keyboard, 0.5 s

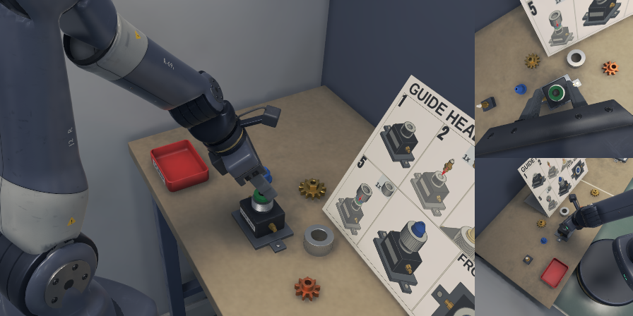R 41 626 691, 49 86 14, 26 1 -97, 49. Camera 736, -1 64 77, 100 1 0

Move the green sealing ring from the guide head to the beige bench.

> f16 x7
